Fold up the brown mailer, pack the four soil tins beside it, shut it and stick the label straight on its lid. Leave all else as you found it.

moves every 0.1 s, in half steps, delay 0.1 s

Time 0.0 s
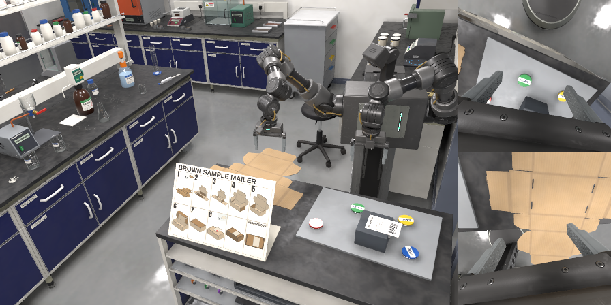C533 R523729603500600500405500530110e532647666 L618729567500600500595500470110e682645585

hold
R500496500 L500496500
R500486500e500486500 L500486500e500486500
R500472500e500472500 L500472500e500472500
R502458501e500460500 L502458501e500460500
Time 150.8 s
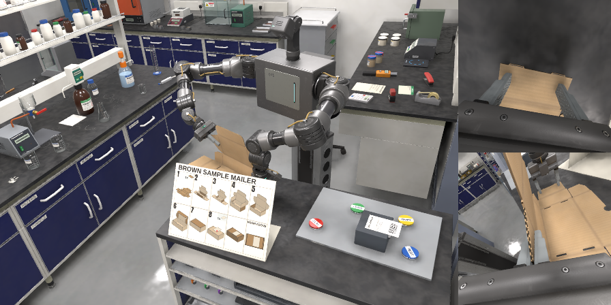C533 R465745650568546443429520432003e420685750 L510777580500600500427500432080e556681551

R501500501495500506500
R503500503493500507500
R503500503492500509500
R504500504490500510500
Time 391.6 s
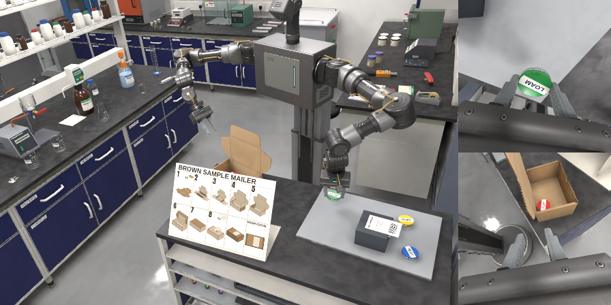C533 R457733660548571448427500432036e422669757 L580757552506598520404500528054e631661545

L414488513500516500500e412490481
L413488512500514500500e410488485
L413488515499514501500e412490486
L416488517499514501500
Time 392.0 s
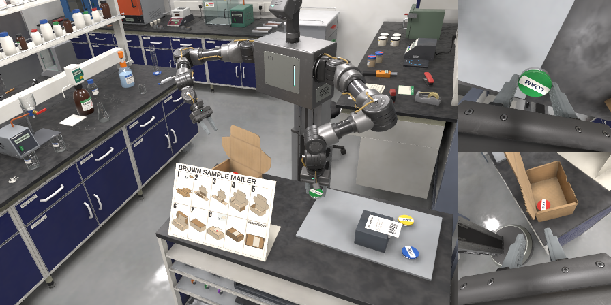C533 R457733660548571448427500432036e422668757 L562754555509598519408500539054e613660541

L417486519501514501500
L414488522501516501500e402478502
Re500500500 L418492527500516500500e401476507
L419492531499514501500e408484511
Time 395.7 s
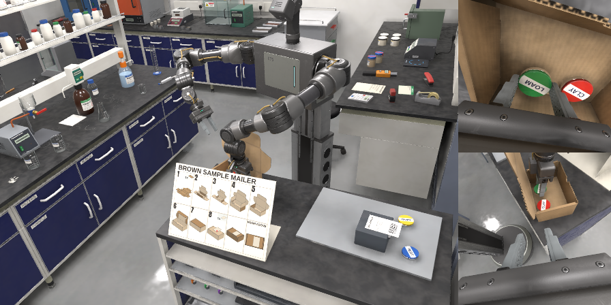C533 R457732660548571448427500432036e422669757 L492773608515598514429500571054e529674574

L501508501
L500508500
L500508500
L500508500
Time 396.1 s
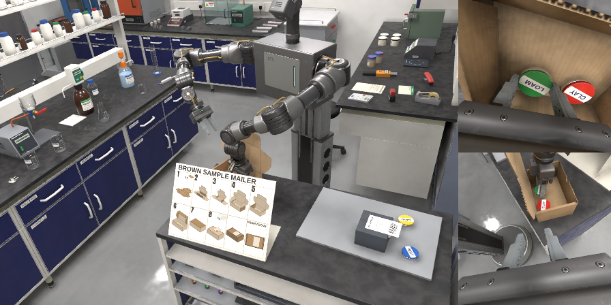C533 R457732660548571448427500432036e422669757 L493775608515598514429500571054e529675574

L500508500
L500500500
hold
hold
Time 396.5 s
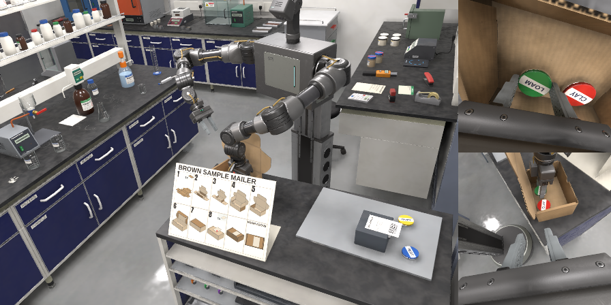C533 R457732660548571448427500432036e422669757 L493775608515598514430500571054e529675575

hold
hold
hold
L500500500500500500515
L500500500501500499510
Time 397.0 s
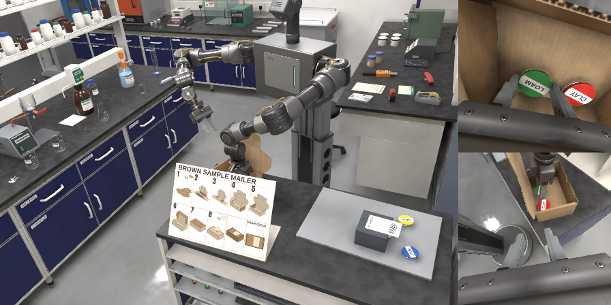C533 R457732660548571448427500432036e422669757 L492775608515598514429500571054e529675575

hold
hold
hold
hold
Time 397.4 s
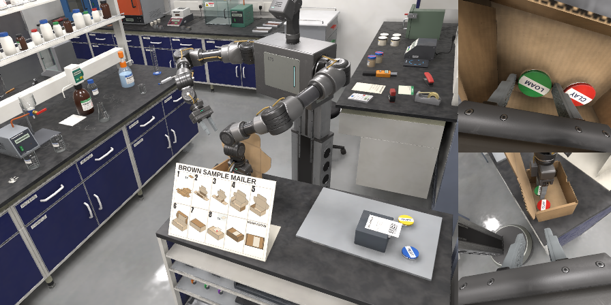C533 R457732660548571448427500432036e422669757 L492775608515598515429500571064e529676575

hold
L501498499
L501496499
L500496500
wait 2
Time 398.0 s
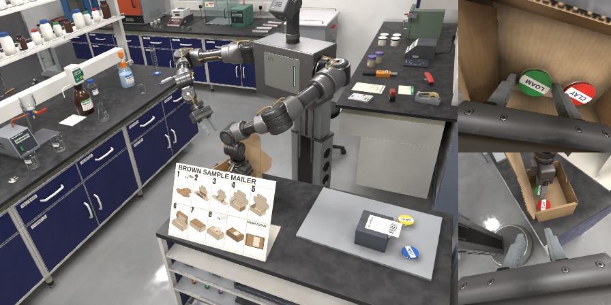C533 R457732660548571448427500432036e422669757 L492775608515598515429500571064e529675575

hold
L500490500
L500476497
L498458496
L497442494
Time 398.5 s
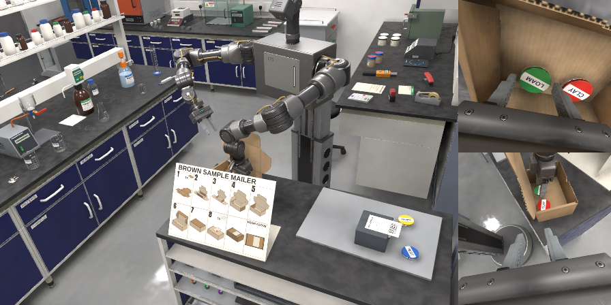C533 R457733660548571448427500432036e422669757 L492772608515598514429501571064e529674574

L497428486
L502422472501500501504
L515432457501498501500
L533450444500496500500
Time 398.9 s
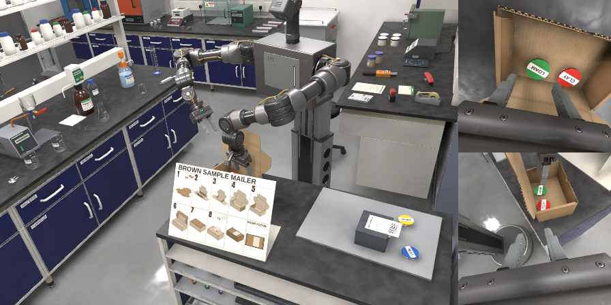C533 R457733660548571448427500432036e422669757 L492757604514598515429500571068e531664570

L547470437500494500500
L558484437499492501500
L564492437497492500500
L567496437497490500500e570486451
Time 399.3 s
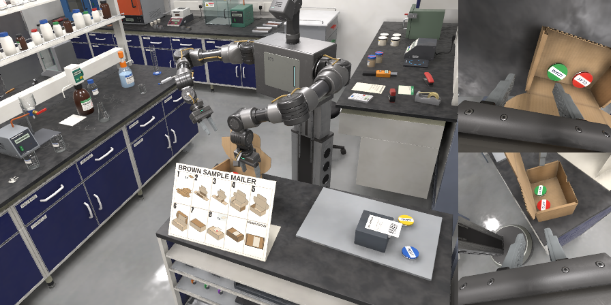C533 R457732660548571448427500432036e422669757 L502751591513598515426499567068e542659560

L566500438499490501505
L564502440499490501504
L566500441497492500500
L569498441497492500500
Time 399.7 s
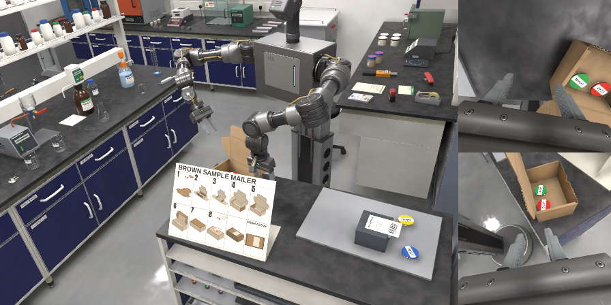C533 R457733660548571448427500432036e422668757 L516751578511598514422500562073e558657550

L570498445497490503500
L573498448497490503500
L576498453496490502500
L579498456497488500503e584490483
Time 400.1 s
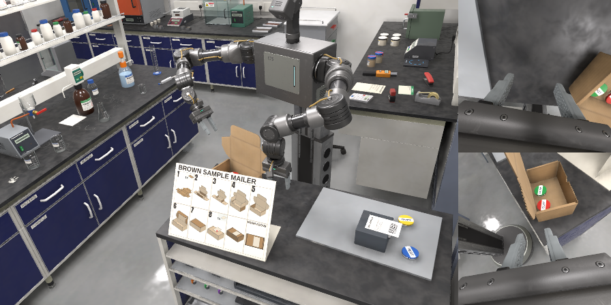C533 R457732660548571448427500432036e422668757 L530751567508599513418500557072e575656543

L581498460497488500500
L582498462497488500500
L582498467496490502500
L584500471496490502500
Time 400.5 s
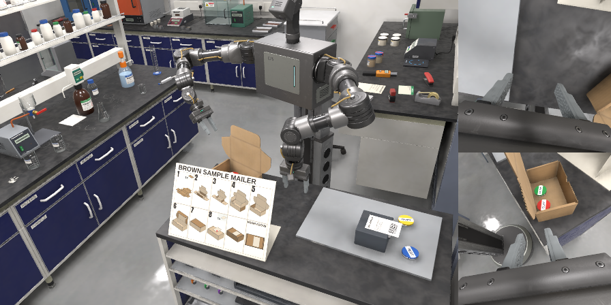C533 R457732660548571448427500432036e422668757 L547750558507599511413500549075e593655540

L585500473496488502500
L585500476497488500500
L585500476497488500500
L587500477497488500500
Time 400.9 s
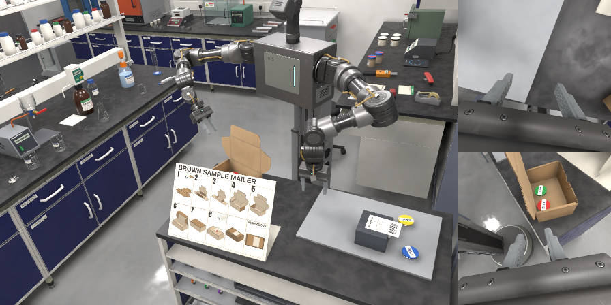C533 R457732660548571448427500432036e422668757 L565750553505599509409501542075e613656541

L587500477496488502500
L588500478496488502500
L588498478497488500500
L588498478497488500500
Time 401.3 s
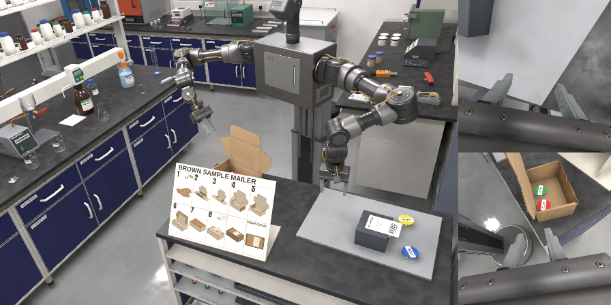C533 R457732660548571448427500432036e422668757 L583750548503600507406500534075e633657546

L586500478496488502500
L586500481494488500500
L587500480496488499500
L586502478497488500500
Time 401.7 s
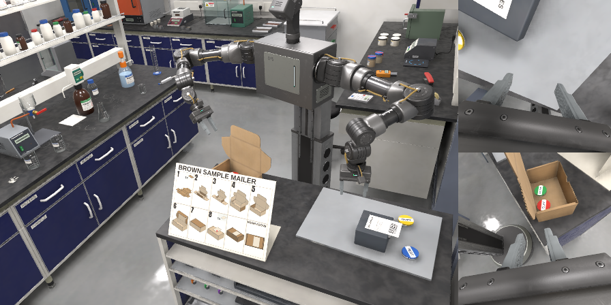C533 R457732660548571448427500432036e422668757 L601750543502600504403501526075e651659555

L587504477497488500500
L587504477496488502500e560518553
L585506476496490502500e551514550
L585508476497488500500e543502542
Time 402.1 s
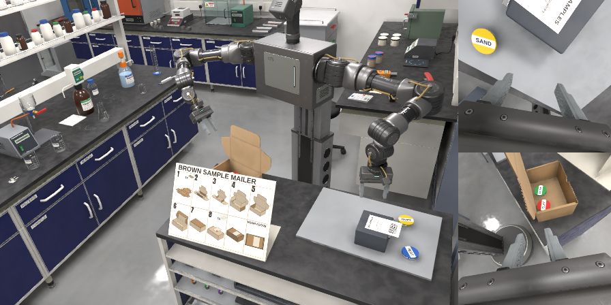C533 R457733660548571448427500432036e422669757 L619751538500600502402500517075e665662565

L584510471497488500500e532490533
L582516467497488500500e524490525
L576524462497490500500
L568536462499490499500
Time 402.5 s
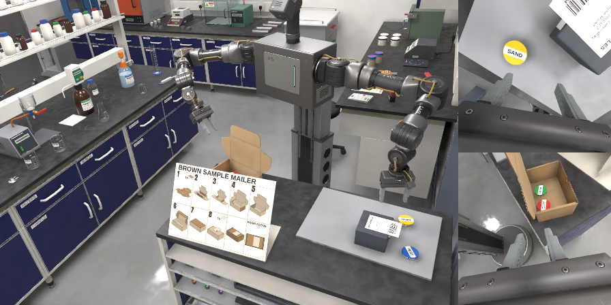C533 R457732660548571448427500432036e422669757 L636754532500600501400500509075e672661573

L557552468499492499500
L542564476
L524568486500498500500
L510562495
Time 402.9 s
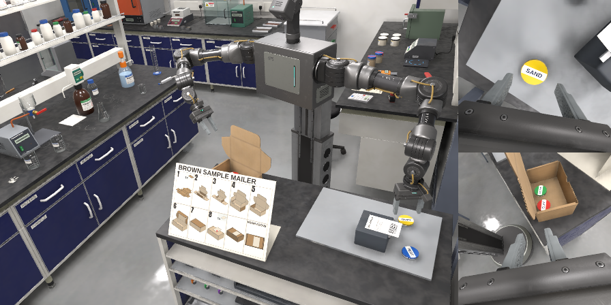C533 R457732660548571448427500432036e422668757 L647765526500600501400500505075e671661571

L500546500
L499532501
L499516501
hold
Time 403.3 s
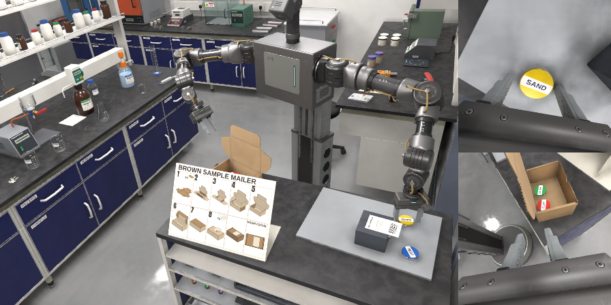C533 R457732660548571448427500432036e422668757 L647774526500600501400500504075e666662566

L501500501
hold
L500500500499500499496
hold
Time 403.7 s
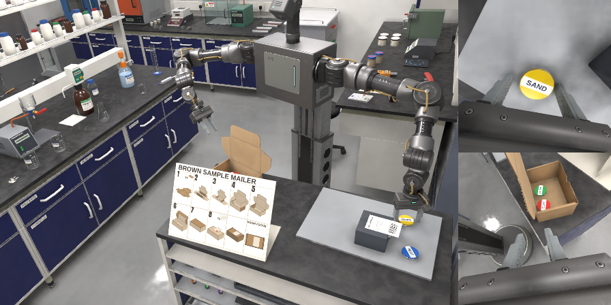C533 R457732660548571448427500432036e422668757 L647774526500600501400500504075e666662566

L499500501500500500500
L500500503500500500496
hold
L500498500500500500496
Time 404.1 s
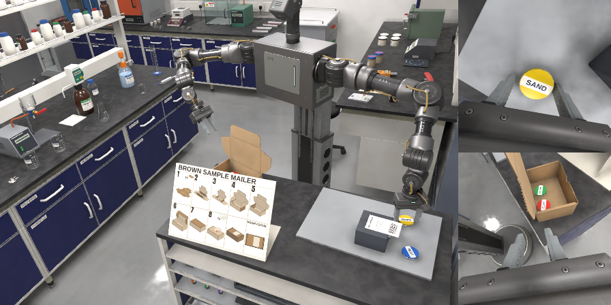C533 R457732660548571448427500432036e422668757 L647775526501600500400501505068e666662566

hold
L500500500500500500496
hold
L500500500500500500496
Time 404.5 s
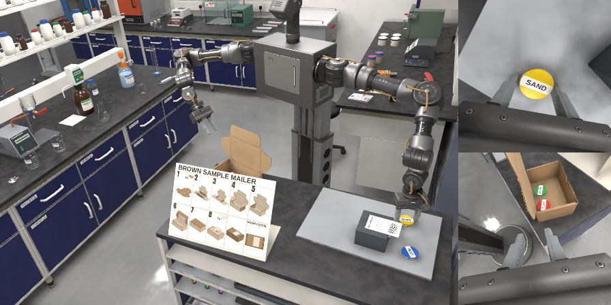C533 R457732660548571448427500432036e422668757 L647774526500600500400500504060e666662566

hold
L500500500500500500496
hold
L500500500500500500496
hold
L500500500500500500496
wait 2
L500490500e512510511
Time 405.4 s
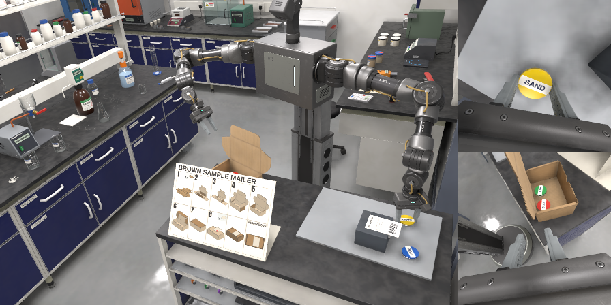C533 R457732660548571448427500432036e422668757 L647774526500600500400500504054e666662566

L500476500
L500458500
L497442500
L485434508
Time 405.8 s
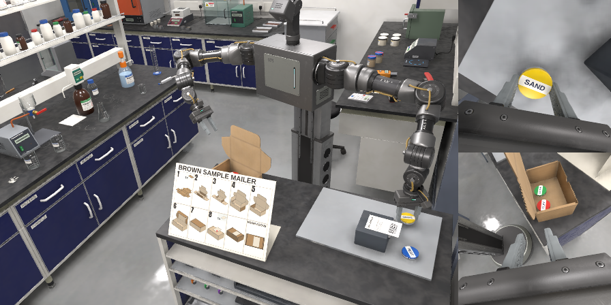C533 R457732660548571448427500432036e422669757 L647770526500600500400500504054e669663569

L469430515501504501500
L453440524500508500500
L438454532501508499500
L428468537501510499500
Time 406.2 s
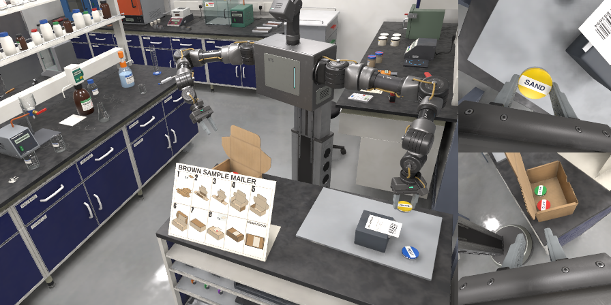C533 R457732660548571448427500432036e422669757 L642756528500600500400500507054e673661574

L421476533501510501500
L418484530501510501500
L416488526501512501500
L415494524500512500500
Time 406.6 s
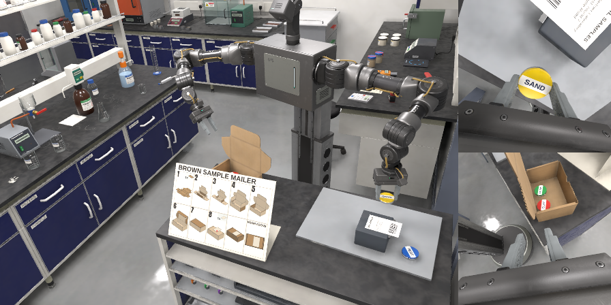C533 R457732660548571448427500432036e422669757 L626751535500600500401500514054e670661570

L413496523500512500500
L414496522501510501500
L414496522501512501500
L413498520500512500500
